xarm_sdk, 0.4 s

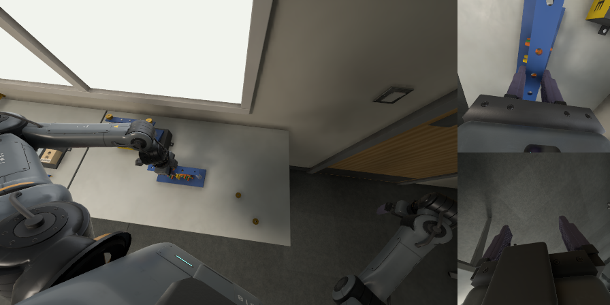R 502 -584 182, -2 -33 -94, -11 -94 33, 94. L 254 346 147, 0 0 -100, 93 37 0, 32. Base. Head 28 69. Camera 210 26 849, 32 17 -93, 46 -89 0
right.set_servo_cartesian([501.7, -583.9, 181.8, 160.9, -1.1, -6.1])
right.set_gripper_position(850)
left.set_servo_cartesian([254.5, 346.0, 147.5, -179.9, 0.0, 111.8])
left.set_gripper_position(289)
base.move(0.0, 0.0, 0.0)
head.move(27.6, 68.7)

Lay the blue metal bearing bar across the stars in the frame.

right.set_servo_cartesian([501.4, -583.5, 181.5, 160.9, -1.1, -6.1])
left.set_servo_cartesian([255.4, 343.9, 142.6, -180.0, 0.0, 110.3])
left.set_gripper_position(255)
